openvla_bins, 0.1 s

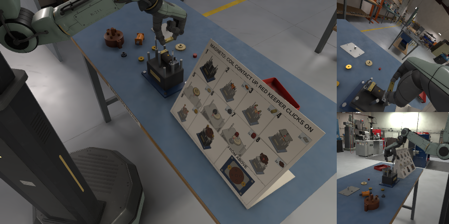R 3 -263 913, 2 64 77, 82 -46 35, 17, tips 19 30 148, 20 79 150, 8 54 76, -14 52 67. Base. Camera 738, -2 -64 -77

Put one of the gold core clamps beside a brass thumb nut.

115 118 137 128 128 128 5 128 128 128 128 128 128 128 128 128 128 128 128 128 128 128
